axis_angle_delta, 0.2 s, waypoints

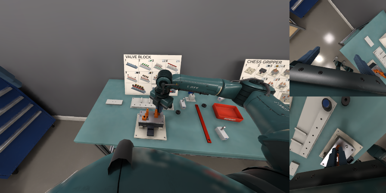R 421 -151 958, 0 0 -100, -83 -56 0, 8. L 403 400 1209, 24 8 -97, 34 -94 0, 110. Base. Head -10 45. Camera 109 -14 1396, 70 -12 -71, -17 -98 0

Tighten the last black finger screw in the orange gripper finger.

right position: -0.2 -0.2 0.0; rotation: 0.01 0.00 -1.00 42.2; gripper: 0.0
left position: 0.1 -0.1 0.0
